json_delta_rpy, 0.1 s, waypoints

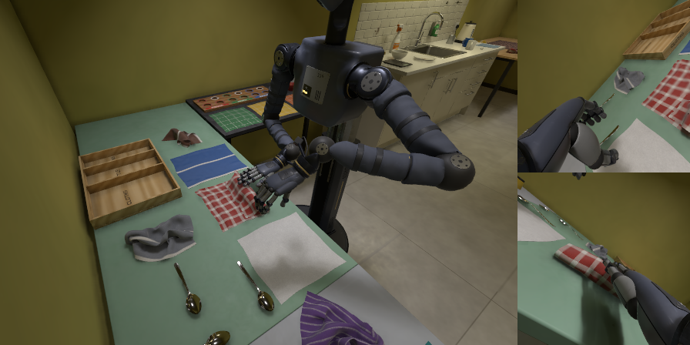R 361 -5 -1, 47 0 -88, 88 0 47, 30, tips 56 104 75, 27 144 97, 5 154 102, -18 145 98, -40 122 85. L 481 251 187, 17 0 -99, -95 27 -16, 60, tips 15 -10 124, 21 -84 126, 4 -84 125, -12 -84 121, -27 -87 109. Base. Camera 820 684 732, -44 -66 -61, -84 54 2

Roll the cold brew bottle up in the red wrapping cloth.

{"right": {"position": {"x": 0.0, "y": 0.0, "z": -1.5}, "rotation": {"roll": 0.1, "pitch": 0.5, "yaw": 0.0}, "grip": 0.32, "thumb": {"thumb_x": -0.2, "thumb_y": 0.0, "thumb_z": 0.0}, "index": {"index_x": 0.1, "index_y": 0.1, "index_z": -0.1}, "middle": {"middle_x": -0.1, "middle_y": -0.5, "middle_z": 0.2}, "ring": {"ring_x": 0.2, "ring_y": -0.4, "ring_z": 0.5}, "little": {"little_x": 0.6, "little_y": 0.3, "little_z": 0.2}}, "left": {"position": {"x": 0.1, "y": -0.7, "z": 0.2}, "rotation": {"roll": -0.1, "pitch": 0.5, "yaw": 0.0}, "thumb": {"thumb_x": 0.0, "thumb_y": 0.2, "thumb_z": 0.0}, "index": {"index_x": 0.0, "index_y": -0.2, "index_z": 0.0}, "middle": {"middle_x": 0.1, "middle_y": -0.4, "middle_z": -0.1}, "ring": {"ring_x": 0.1, "ring_y": 0.0, "ring_z": -0.1}, "little": {"little_x": -0.3, "little_y": -0.4, "little_z": -0.1}}}
